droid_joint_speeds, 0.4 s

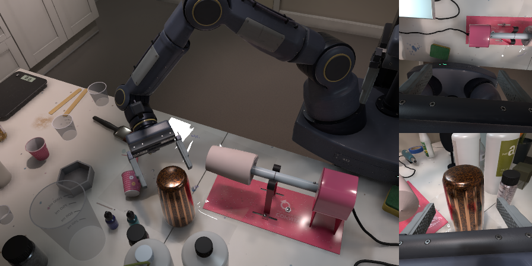R joints 48 42 -16 81 62 88 -143, 443 -456 125, 58 74 -34, 79 -61 0, 104. L joints -56 21 -2 84 -11 91 56, 305 -47 371, 0 0 -100, 0 -100 0, 110. Torso joints 447. Camera 793 -148 751, -58 -34 -74, -44 89 -7

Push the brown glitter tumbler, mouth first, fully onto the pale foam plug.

[-0.14, 0.06, 0.08, 0.13, 0.09, -0.24, -0.05, 0.15, 0.00, 0.00, 0.00, 0.00, 0.00, 0.00, 0.00, 0.00, 0.000]
